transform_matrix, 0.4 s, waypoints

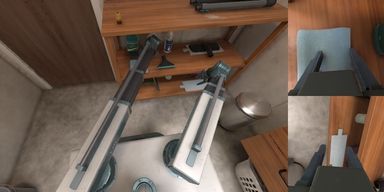R 517 -483 527, 42 0 -91, 91 0 42, 44. L 772 -77 537, 27 43 -86, 96 -6 27, 58. Camera 30 -12 1191, 53 -8 -85, -15 -99 0
right matrix: 0.002 0.906 0.424 0.517 1.000 -0.001 -0.004 -0.483 -0.003 0.424 -0.905 0.527; gripper: 0.044
left matrix: -0.069 0.960 0.270 0.772 0.902 -0.056 0.429 -0.077 0.427 0.273 -0.862 0.537; gripper: 0.058

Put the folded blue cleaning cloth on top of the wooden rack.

right matrix: 0.002 0.906 0.424 0.517 1.000 -0.001 -0.004 -0.483 -0.003 0.424 -0.906 0.527
left matrix: -0.048 0.896 0.441 0.722 0.983 -0.035 0.178 -0.075 0.175 0.443 -0.879 0.533; gripper: 0.048
